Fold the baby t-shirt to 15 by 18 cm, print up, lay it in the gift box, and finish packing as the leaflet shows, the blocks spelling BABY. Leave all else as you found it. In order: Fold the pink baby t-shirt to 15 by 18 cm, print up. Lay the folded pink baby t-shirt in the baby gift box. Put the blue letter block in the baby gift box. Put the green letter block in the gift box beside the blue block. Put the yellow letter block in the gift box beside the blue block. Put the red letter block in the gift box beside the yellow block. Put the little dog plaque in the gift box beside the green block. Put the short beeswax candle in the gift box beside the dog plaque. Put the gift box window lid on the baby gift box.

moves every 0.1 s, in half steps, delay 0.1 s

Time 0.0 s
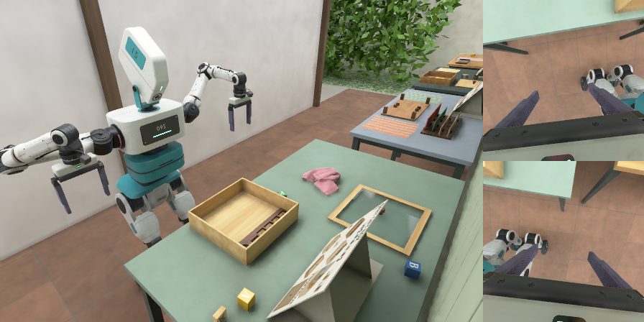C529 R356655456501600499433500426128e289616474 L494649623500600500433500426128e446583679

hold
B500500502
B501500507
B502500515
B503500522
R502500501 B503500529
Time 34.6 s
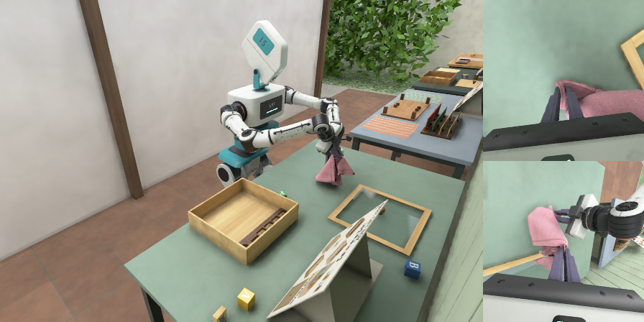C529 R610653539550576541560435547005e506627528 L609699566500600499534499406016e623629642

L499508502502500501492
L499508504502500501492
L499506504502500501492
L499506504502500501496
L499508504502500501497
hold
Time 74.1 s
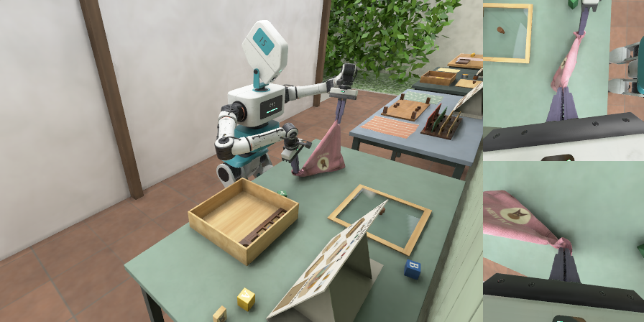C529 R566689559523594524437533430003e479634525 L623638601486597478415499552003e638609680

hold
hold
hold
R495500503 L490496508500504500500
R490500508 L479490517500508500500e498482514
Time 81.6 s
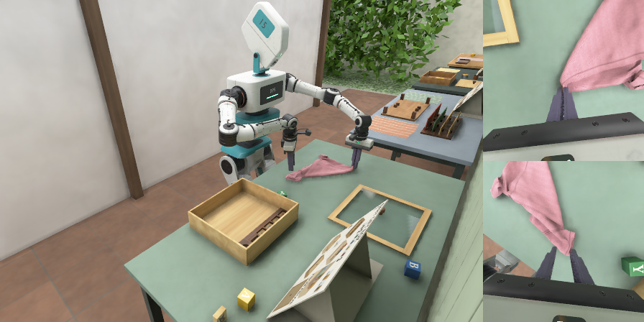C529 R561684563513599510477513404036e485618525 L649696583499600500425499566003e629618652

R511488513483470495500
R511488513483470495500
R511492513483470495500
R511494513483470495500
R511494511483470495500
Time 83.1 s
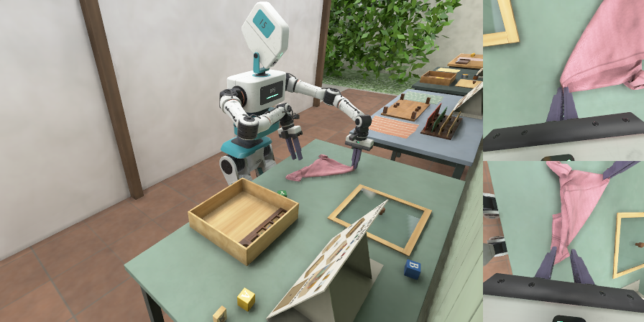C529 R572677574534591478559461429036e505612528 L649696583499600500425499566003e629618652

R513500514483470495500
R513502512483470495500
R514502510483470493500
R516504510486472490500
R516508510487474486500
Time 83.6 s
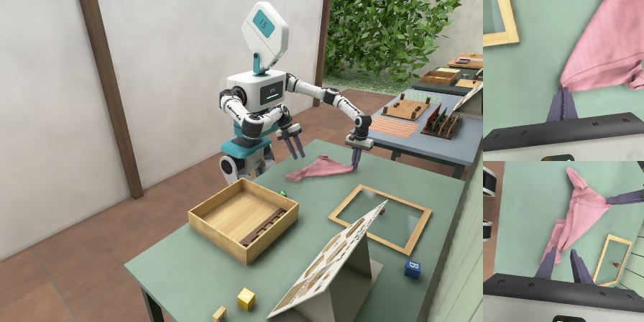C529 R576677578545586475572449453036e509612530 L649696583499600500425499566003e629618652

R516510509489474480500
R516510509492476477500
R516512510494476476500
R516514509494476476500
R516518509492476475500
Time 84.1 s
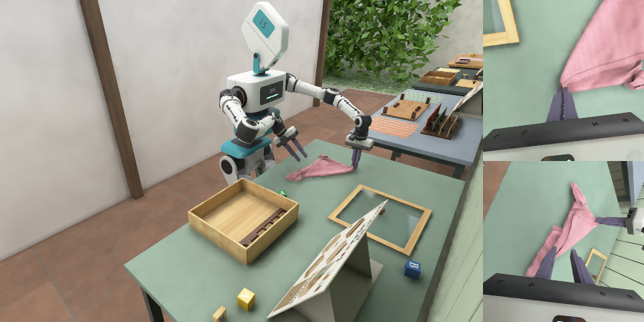C529 R581680581567572481567430475036e501617528 L649696583499600500425499566003e629618652

R518520511492474475500
R520518512492474475500e462520496
R518516511494476478500
R512514509494482482500
R507512506497488487500
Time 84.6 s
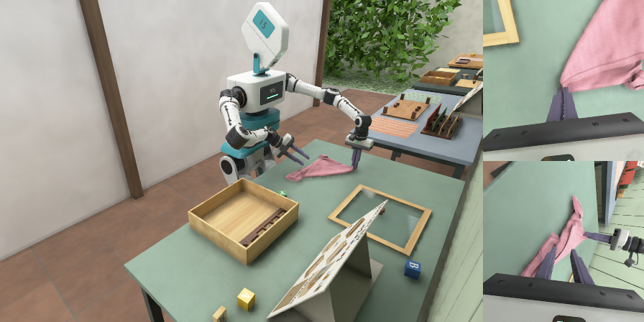C529 R585685584584555493554416494036e491624527 L649696583499600500425499566003e629618653

R503506503500492494500
hold
hold
hold
R504498499
R509496496
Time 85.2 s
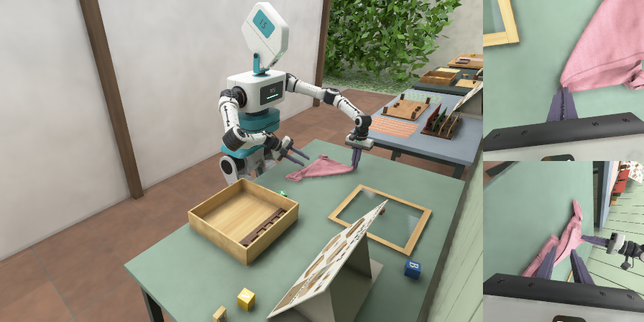C529 R586686585585552496552415496036e489624527 L649696583499600500425499566003e629618652

R512492495
R514490495
R516492496
R516498496
R511506497
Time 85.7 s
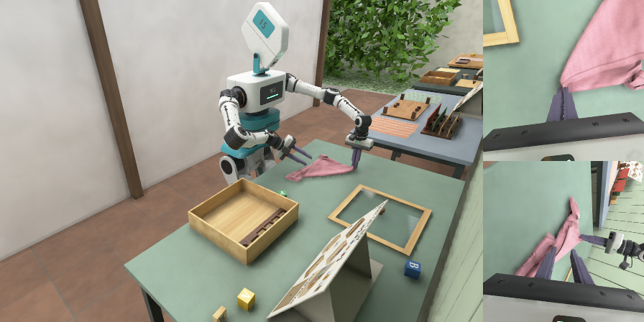C529 R589684583585552496552415496036e492622527 L649696583499600500425499566003e629618652

R509514498
R507518498
R509516496
R514508495
R516502496
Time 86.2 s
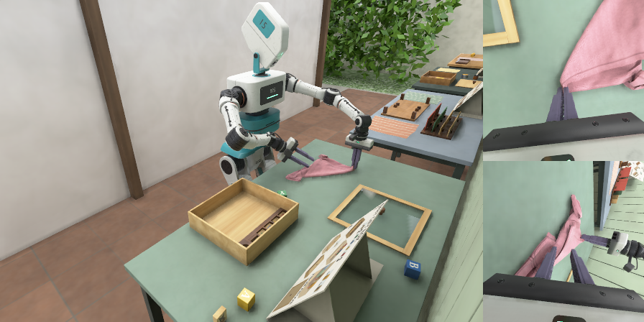C529 R592687582585552496552415496036e493624528 L649696583499600500425499566003e629618652

R518500496
R519500497e522492504
R520500495e520492503
R518500494
R518498496
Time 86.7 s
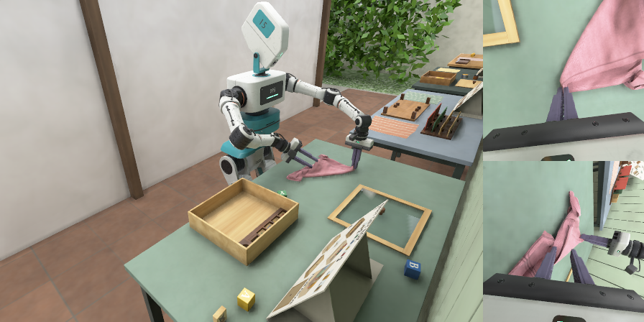C529 R597687581585552496552415496036e497623528 L649696583499600500425499566003e629618652

R518496496
R514490495
R509484496
R509484498
R507484498
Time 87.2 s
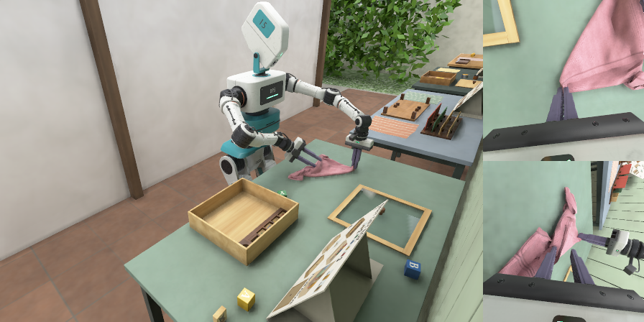C529 R601685580585552496552415496036e499621528 L649696583499600500425499566003e629618652

R505486497
R504490499
hold
hold
hold
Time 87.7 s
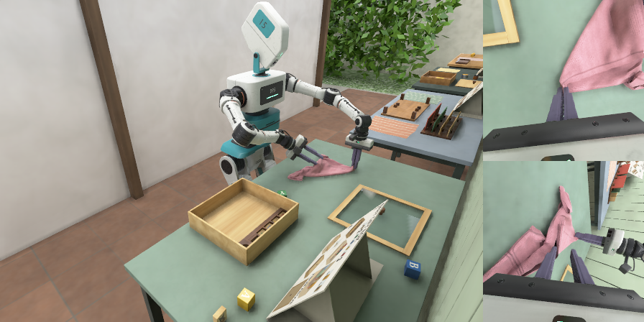C529 R602682580585552496552415496036e500619528 L649696583499600500425499566003e629618652

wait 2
R506502502
R509506505
R511508505
R513506506
R512506507
R509508505
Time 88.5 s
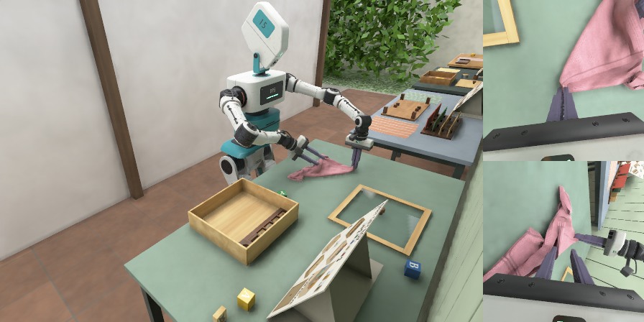C529 R605684581585552496552415496036e503621529 L649696583499600500425499566003e629618652

R506506502
hold
hold
R500500500500500500482
hold
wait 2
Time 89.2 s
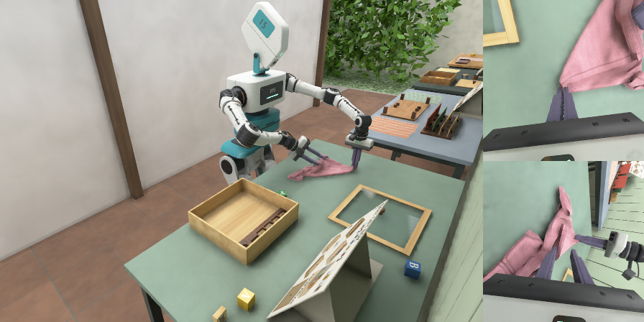C529 R606685582585552496552415496036e504621530 L649696583499600500425499566003e629618652

hold
hold
R500500500500500500482
hold
hold
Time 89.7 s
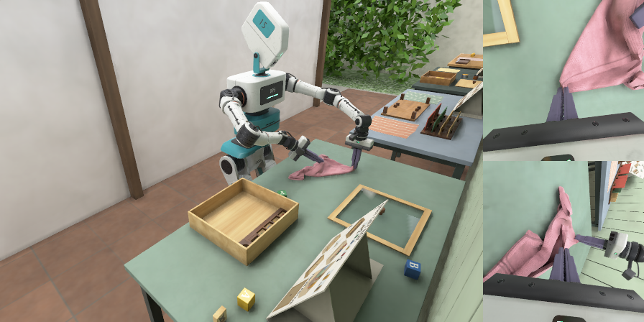C529 R606685582585552496552415496002e504621530 L649696583499600500425499566003e629618652

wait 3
R499496498506504502500
R499490496514508502500
R500486494525510500500
R498484491531512502500
R498484491532514503500e479490492
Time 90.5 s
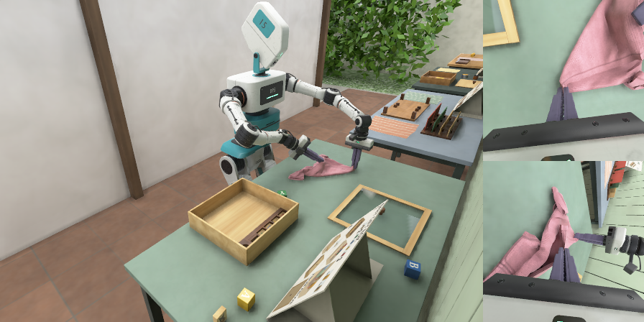C529 R606682580584554499552418478002e500621528 L649696583499600500425499566003e629618652

R498484491532516503500
R500486492532514503500
R501486490533514501500
R499486487533516501500
R498488485532516503500
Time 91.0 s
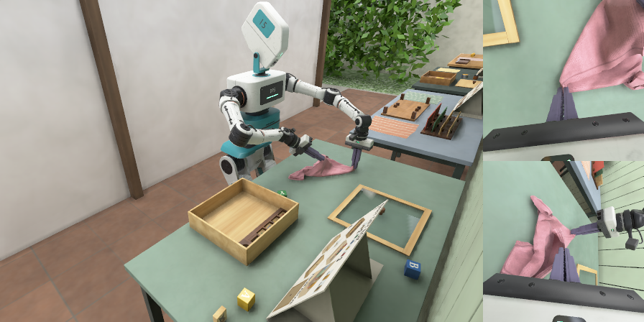C529 R606678577584555503549429449002e494620527 L649696583499600500425499566003e629618652

R499490487534514505500
R500490485534514505500
R498488485531514506500
R498488485531514506500
R500488484531514506500
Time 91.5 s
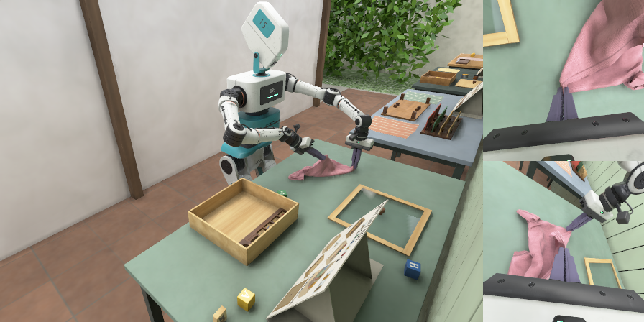C529 R606675573582557509542452423002e488618526 L649696583499600500425499566003e629618652

R501490482531514506500
R501492482531514506500e489478495
R501494482533514507500e489478495
R500496484533514507500
R501500482531514508500
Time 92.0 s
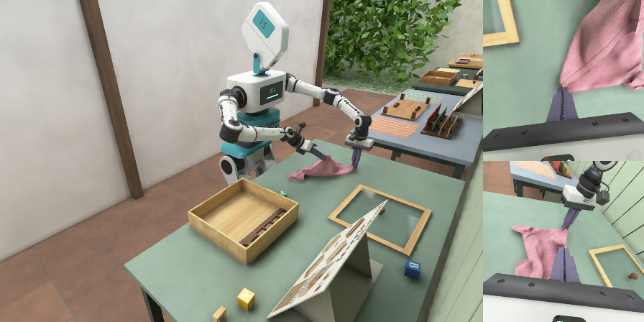C529 R606673567580558516532481407002e485613525 L649696583499600500425499566003e629618653

R499502479530516510500
R499504479530516510500
R499506481530514512500
R501506480530514512500
R501510480530514512500
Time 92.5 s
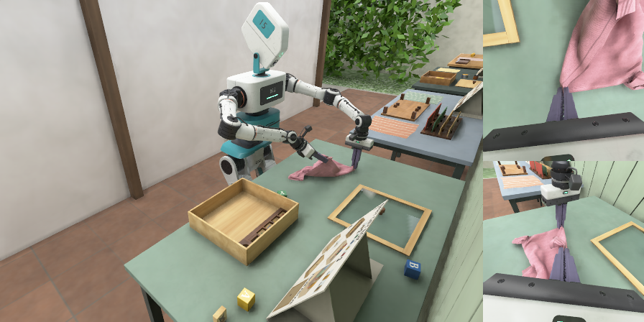C529 R605674561577560522519513403002e485608524 L649696583499600500425499566003e629618653

R499512479530516512500
R499514481530516512500
R499514481530514512500
R498516483532514513500
R498518485531516515500
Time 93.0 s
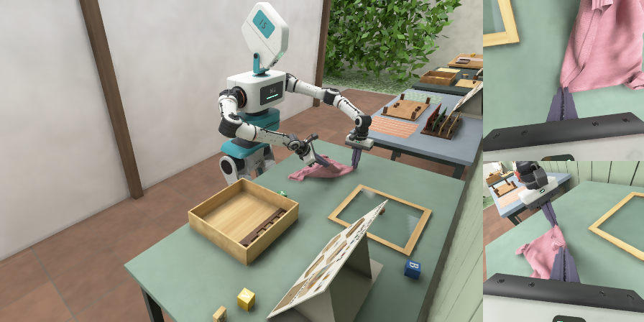C529 R605678556574561529502541409002e485611524 L649696583499600500425499566003e629618653

R498520485529518516500
R498522485527516516500
R497524487527516516500
R496526491526516517500
R496526491526518517500e516508502
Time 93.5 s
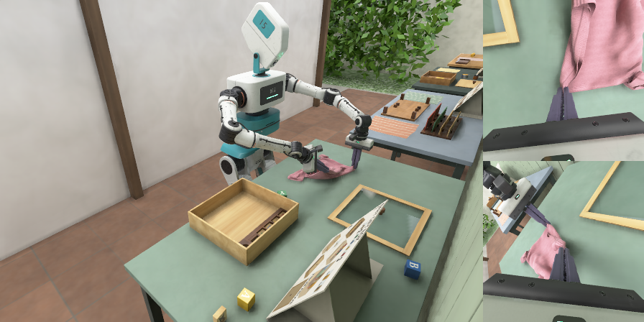C529 R604685552569563535480563425002e486616525 L649696583499600500425499566003e629618653

R497528489526518517500
R497528489526516517500
R498528491526516517500
R500524492521514514500
R500516494514510510500
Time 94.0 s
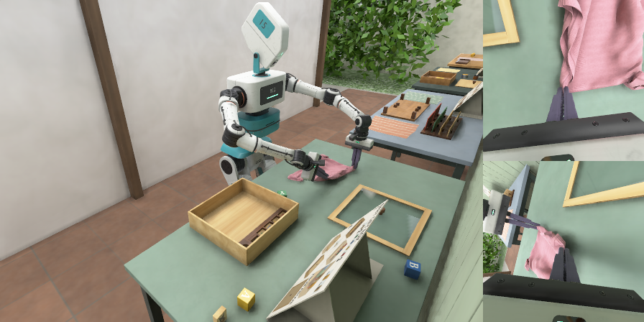C529 R603693549565564541458575448002e489621526 L649696583499600500425499566003e629618653

R499508498
hold
R500500500500500500500
hold
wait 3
R499502496502498501500
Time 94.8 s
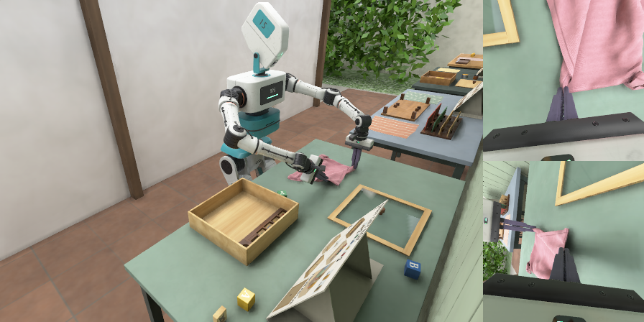C529 R603695549564565542455575453002e490621527 L649696583499600500425499566003e629618652

R498502491501498502500
R497502489501498502500
R499500489499498502500
R499502489499498502500
R499502489499498502500
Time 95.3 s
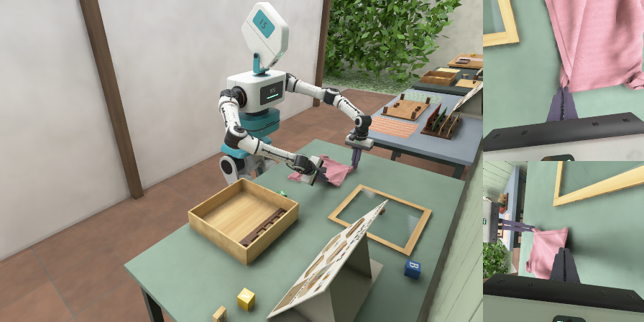C529 R602695547562565544454575452002e491622527 L649696583499600500425499566003e629618652

R499502489501498502500
R499500489501498502500
R499500489499498502500
R498500491499498502500
R499500489501498502500
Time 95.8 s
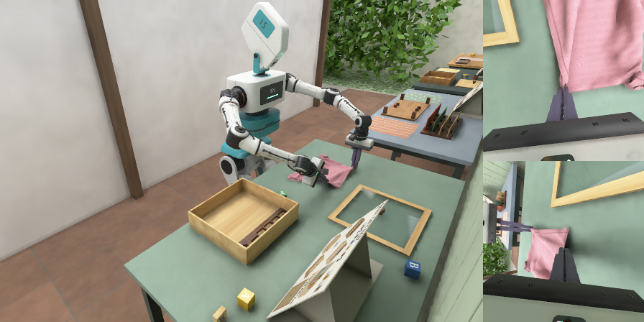C529 R602696544560566545454574451002e492622527 L649696583499600500425499566003e629618652

R499500489501498502500
R497502489499498502500
R497502489499496502500
R499500489
R498500491501498504500
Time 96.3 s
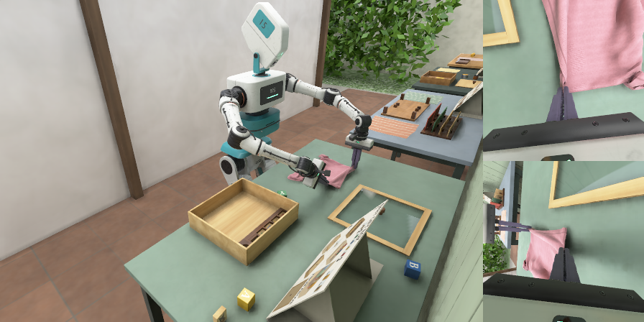C529 R601696541557567547454574450002e494623528 L649696583499600500425499566003e629618652

R499502489
R497502489499498502500
R497502489499498502500
R497500487501498502500
R499500487501498502500
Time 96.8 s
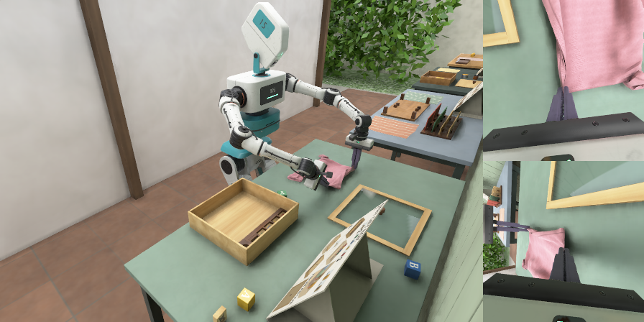C529 R601696538555568548453573450002e497623528 L648696583499600500425499566003e629618652

R497502489499498504500
R497502489499498504500
R497500489499498502500
R497500489499498502500
R495502488501496502500
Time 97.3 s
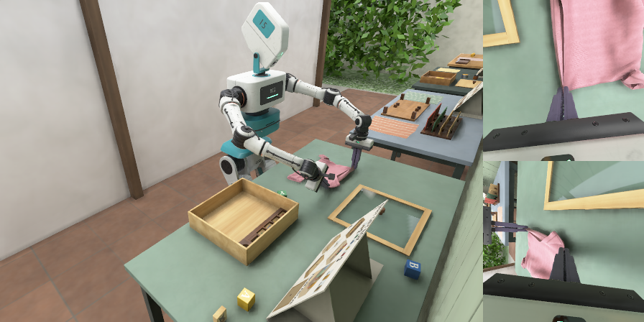C529 R600696535552569550453572449002e499623529 L648696583499600500425499566003e629618652

R496502484
R496502484499498504500
R500500506498502499500 L500500500500500500500
hold
R498500501
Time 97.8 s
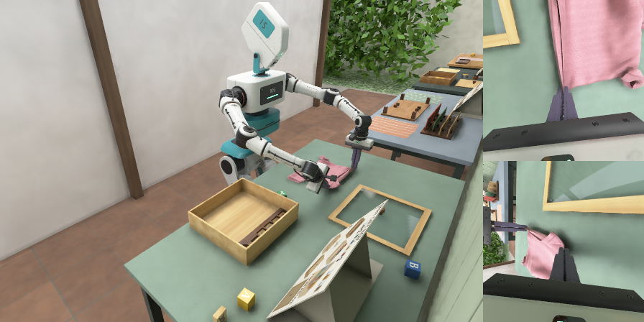C529 R600697535551569551453572449002e500623529 L648696582499600500425499566003e629618652

hold
hold
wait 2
L501500502500500500522
hold
hold
